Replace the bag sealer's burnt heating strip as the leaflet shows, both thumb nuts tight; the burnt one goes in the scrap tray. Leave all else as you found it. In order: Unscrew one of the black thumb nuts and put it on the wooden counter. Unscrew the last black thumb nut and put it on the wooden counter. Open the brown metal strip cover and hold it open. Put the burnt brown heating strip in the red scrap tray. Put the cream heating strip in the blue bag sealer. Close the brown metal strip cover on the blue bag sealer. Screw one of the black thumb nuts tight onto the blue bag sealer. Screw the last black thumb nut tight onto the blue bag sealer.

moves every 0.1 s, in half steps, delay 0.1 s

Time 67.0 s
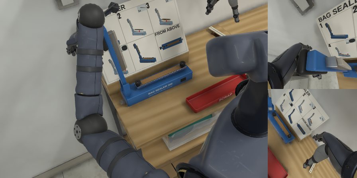C548 R571629452500600500425500566096t515488623i521606624m504606625r487607622l472604602e653592388 L446629411500600500575500434096t515512623i521394624m504394625r487393622l472396602e454637338

hold
L493498492
L483496481e478494480
L475494466e459486461
L475494452e450486448
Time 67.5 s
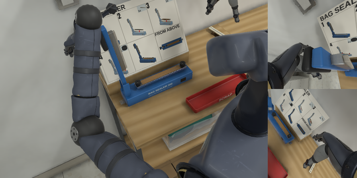C548 R571629452500600500425500566096t515488623i521606624m504606625r487607622l472604602e653592388 L443628407500600500575500434096t515512623i521394624m504394625r487393622l472396602e449636334

L479496433e439480428
L489500415e432476407
L495506402e437482399
L498512399e448490400
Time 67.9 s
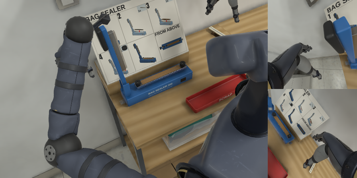C548 R571629452500600500425500566096t515488623i521606624m504606625r487607622l472604602e653592388 L439629389499600500575501434096t515512623i521394624m504394625r487393622l472396602e435632316

L495518400e457492394
L491522401e462490384
Re500498500 L489526402e471480375
L486530401e481476367
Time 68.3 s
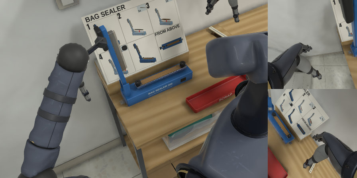C548 R571630452500600500425500566096t515488623i521606624m504606625r487607622l472604602e652593388 L438633371499600501575501434096t515512623i521394624m504394625r487393622l472396602e428631298

L485530402e492476363
L485538402e505500369
L481536405
L480534407
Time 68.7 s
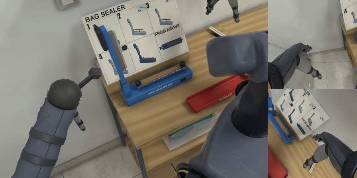C548 R571629452500600500425500566096t515488623i521606624m504606625r487607622l472604602e653592388 L434641347500600500575501434096t515512623i521394624m504394625r487393622l472396602e427629262

L480532405
L481532403
L481530403
L479530404
